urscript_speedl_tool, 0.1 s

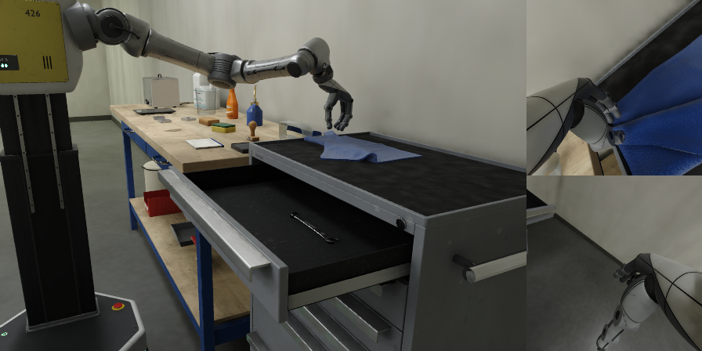R -682 -1 772, 0 100 0, 44 0 -90, 104, tips 9 -10 133, 25 112 135, 7 113 135, -11 113 131. L 229 205 1308, -13 99 -6, -91 -14 -38, 22, tips 15 -31 134, 25 -70 136, 7 -70 135, -11 -70 131. Camera 361, 0 27 96, 100 0 0

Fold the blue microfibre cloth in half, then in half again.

speedl(in_tool([0.000, 0.000, 0.000, 0.00, 0.00, 0.00]), a=5) # right
rq_move(0) # right
set_thumb([0.000, 0.000, 0.000]) # right
set_index([0.000, 0.000, 0.000]) # right
set_middle([0.000, 0.000, 0.000]) # right
set_ring([0.000, 0.000, 0.000]) # right
speedl(in_tool([0.007, 0.022, -0.129, -0.01, -0.01, 0.04]), a=5) # left
rq_move(192) # left
set_thumb([-0.001, 0.011, 0.000]) # left
set_index([-0.004, -0.016, 0.005]) # left
set_middle([-0.001, -0.014, 0.003]) # left
set_ring([0.000, -0.015, 0.000]) # left
